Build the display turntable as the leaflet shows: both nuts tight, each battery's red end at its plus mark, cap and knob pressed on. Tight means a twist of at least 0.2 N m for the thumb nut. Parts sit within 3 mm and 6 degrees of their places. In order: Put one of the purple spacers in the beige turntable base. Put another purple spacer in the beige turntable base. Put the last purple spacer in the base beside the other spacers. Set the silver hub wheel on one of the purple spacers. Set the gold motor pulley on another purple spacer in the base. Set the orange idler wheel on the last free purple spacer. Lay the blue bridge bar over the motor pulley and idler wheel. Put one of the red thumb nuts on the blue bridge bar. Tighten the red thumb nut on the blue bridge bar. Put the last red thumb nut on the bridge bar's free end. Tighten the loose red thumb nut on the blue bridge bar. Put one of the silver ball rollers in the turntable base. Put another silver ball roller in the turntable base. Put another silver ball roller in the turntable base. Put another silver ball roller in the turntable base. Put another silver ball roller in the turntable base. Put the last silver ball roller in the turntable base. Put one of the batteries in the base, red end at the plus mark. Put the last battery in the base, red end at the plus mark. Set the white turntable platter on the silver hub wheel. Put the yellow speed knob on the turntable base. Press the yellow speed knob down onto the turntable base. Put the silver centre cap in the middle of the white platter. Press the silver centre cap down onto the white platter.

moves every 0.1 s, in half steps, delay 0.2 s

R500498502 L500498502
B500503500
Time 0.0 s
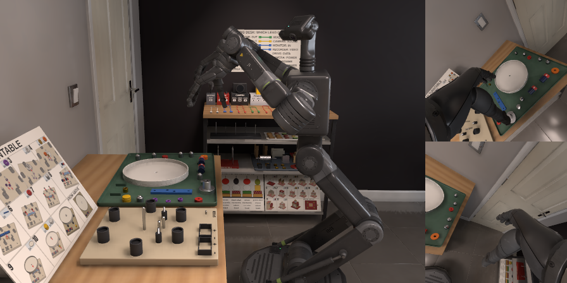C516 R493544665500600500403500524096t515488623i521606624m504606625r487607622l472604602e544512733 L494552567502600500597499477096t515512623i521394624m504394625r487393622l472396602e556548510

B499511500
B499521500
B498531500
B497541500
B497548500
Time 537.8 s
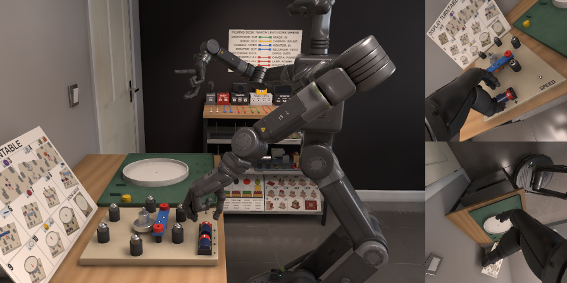C516 R460550659419532450543589486096t515488623i524605624m506606625r490540566l478539560e553546704 L494605463501600501600499502038t516479624i524427626m507426626r490460566l479461559e578508450

R461560456464558450500
R469558455468556449500e457506457
R475556452470556451500
R479554451472554450500
R484556448475552452500
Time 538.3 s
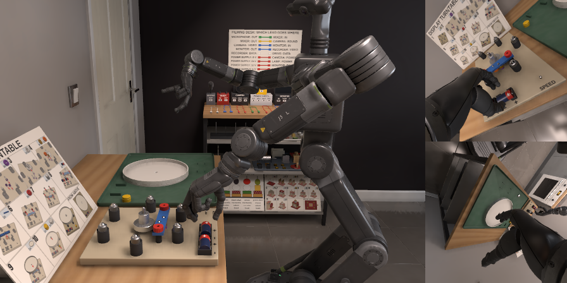C516 R450566648421557479555554436096t515488623i524605624m506606625r490540566l478539560e541548692 L494605463501600501600499502038t516479624i524427626m507426626r490460566l479461559e578508450

R488550447477550453500
R492546447479550455500
R494542446482548457500
R498538447484544460500
R501536451487542462500e477500464
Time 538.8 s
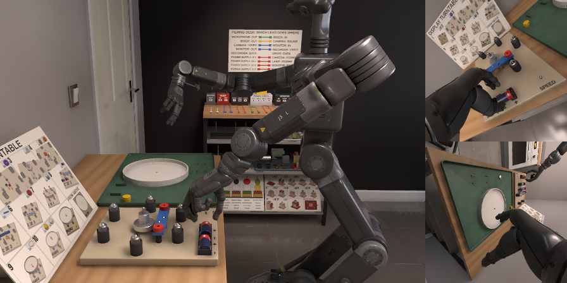C516 R448581634446584496534518407096t515488623i524605624m506606625r490540566l478539560e533551680 L494605463501600501600499502038t516479624i524427626m507426626r490460566l479461559e578508450

R501532453489540463500
R502526455489536465500
R502524457492534469500
R503522461493532473500
R504518465494528477500
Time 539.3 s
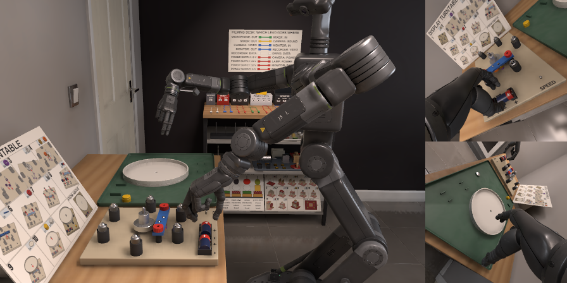C516 R449590621476597501502502400096t515488623i524605624m506606625r490540566l478539560e527552670 L494605463501600501600499502038t516479624i524427626m507426626r490460566l479461559e578508450

R504516469494524479500
R505514475496520480500
R504510479497518484500
R503508483498514488500
R502506487499510492500
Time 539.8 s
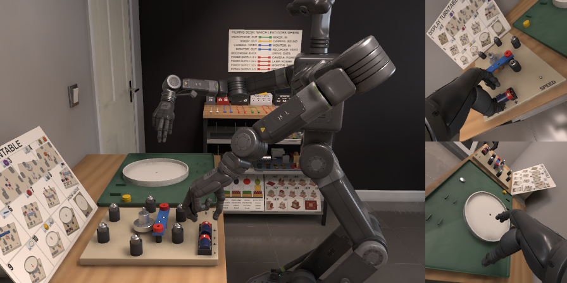C516 R451594613495600500481499402096t515488623i524605624m506606625r490540566l478539560e525552664 L494605463501600501600499502038t516479624i524427626m507426626r490460566l479461559e578508450

R502502491499506494500
hold
hold
hold
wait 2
R502498502
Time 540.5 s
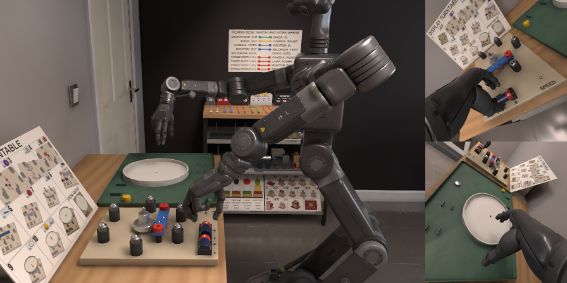C516 R451595611500600500476500403096t515488623i524605624m506606625r490540566l478539560e525553662 L494605463501600501600499502038t516479624i524427626m507426626r490460566l479461559e578508450

R505498503
hold
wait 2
Rt500505501i500492501m500495500 L500488512500504500500i500501500m500501500
Rt500510501i500486501m500489500 L498476523500508500500t500495499i500503499m500503499
R500498502t500511501i500486500m500488500 L495460538500514500500t499498500i500503500m500503500
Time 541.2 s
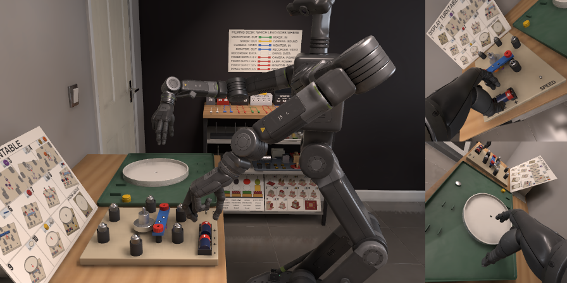C516 R451595611500600500476500403096t515489623i524603625m506605625r490540566l478539560e525553663 L494605463501600501600499501037t516479624i524427626m507426626r490460566l479461559e578508450

Rt500513500i500489500m500488500 L489452549500520500500t500497500i500502500m500502500
Rt500512500i500488500m500488500 L481458561500528500500t500491498i499505499m500505498r500499498l500499498e477472508
Rt500512500i500487500m500488500 L476470566500532500500t500499500i500501500m500501500r500500501l500499500
Rt500513500i500488500m500488500 L468482567500534500500t500503501i500499501r500500501l500500501
Rt500511500i500493500m500488500 L463490566500534500500m500498501
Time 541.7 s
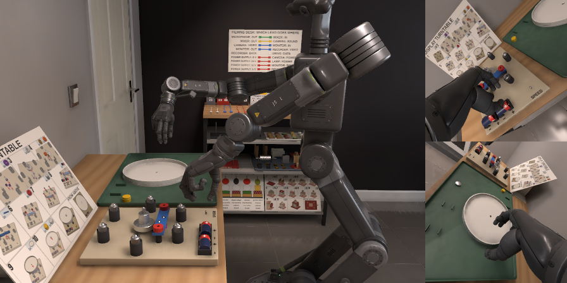C516 R451595611500600500476500403059t515509624i524580625m506585625r490540566l478539560e525553663 L490595476501600500598499481024t515472623i523432625m507432624r490460565l479460558e574501452

Rt500510500i500495500m501490500 L463494566502534500500i500499500
Rt500502500i500496500m501495500 L466496567502536500500
Rt500503500m500497500 L467494565500536502500
R502498502 L467494565500536502500
Rt501512498i499494499m500493498r500500498l501500498 L465494565500536502500
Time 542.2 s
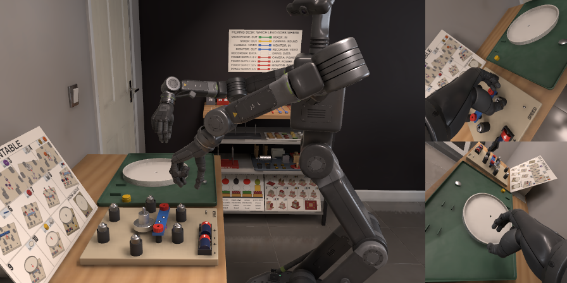C516 R451595611500600500477500403036t515520624i524570625m507572625r490540566l478539560e525553663 L480594492502600500587498451032t515477625i524430625m507430625r490460566l479461560e563511450

Rt500502500i500499500m500499500r499500500l501500500 L463496566500534500500
R502500502i500502500m500501500r500500501 L461500564500534500500
R502502502m500503501 L458504561500534500500
R502506502 L458506557500534502500
R502510502 L457508555500534502500
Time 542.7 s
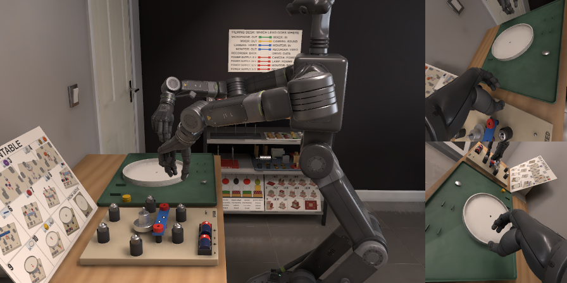C516 R451596611500600500477500403031t515524624i524570625m506570625r490540566l479539560e525553663 L470594509502600500567498426032t515477625i524430625m507430625r490460566l479461560e549530451

R502514502 L460508556500536500500
R502514502 L460506558500536500500
R502514502 L458506557498536500500
R504514501 L457508555498534502500
R504514501 L457510555500534502500
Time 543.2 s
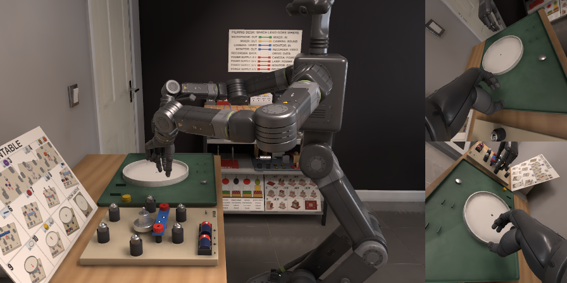C516 R451599611500600500476500403032t515523624i524571625m506570625r490540566l479539560e525555662 L458597523502600499540498409032t515477625i524430625m507430625r490460566l479461560e531548461

R504514501 L459512554500534500500e432528563
R502514502 L459512554500534500500
R502514500500502500500 L459510552500534502500
R502512500 L461510552500534502500
R502512500 L465512551498534500500
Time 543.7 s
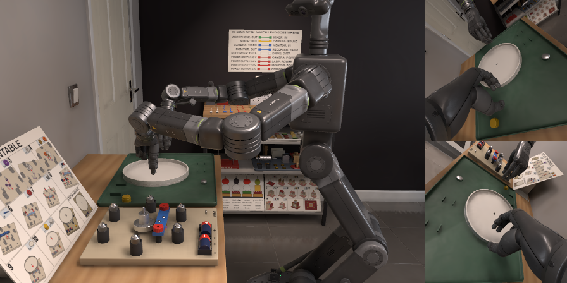C516 R451604611500600500476500403032t515523624i524571625m506570625r490540566l479539560e526557662 L446600537501600499510499401032t515477625i524430625m507430625r490460566l479461560e514556478

R502512502 L468516547498528500500
R504514501 L474520537498522502500
R506514501 L482524526500518502500
R506514501 L487522519500516500500
R504512501 L491522516500512500500
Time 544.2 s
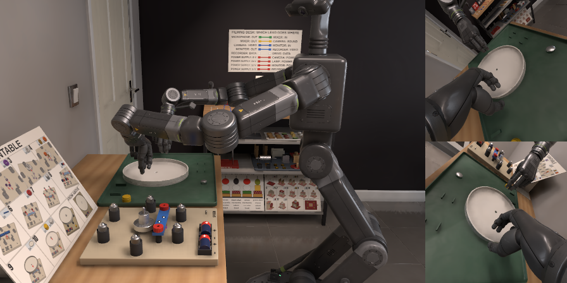C516 R451608611500600500476500403032t515523624i524571625m506570625r490540566l479539560e526558661 L438606547501600499486499401032t515477625i524430625m507430625r490460566l479461560e502557496

R502512502 L492522514500512502500
R502508502 L494516511500508502500
R502504502 L498508509498506500500
L501502504
R502500502
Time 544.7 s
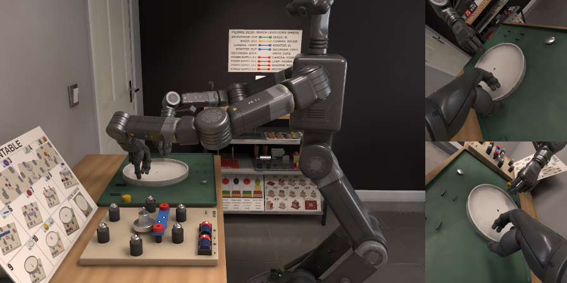C516 R451611611500600500476500403032t515523624i524571625m506570625r490540566l479539560e526560660 L435611550501600499477499403032t515477625i524430625m507430625r490460566l479461560e499557505

L504498501
hold
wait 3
R504496501
L506496501
hold
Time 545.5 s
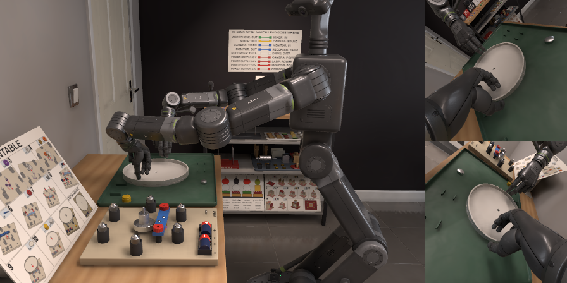C516 R451611611500600500476500403032t515523624i524571625m506570625r490540566l479539560e526560660 L435611550501600498477498403032t515477625i524430625m507430625r490460566l479461560e499557505

R504498501
hold
hold
R502498502 L502498502
R503500504 L502500502
R502504502 L502504500
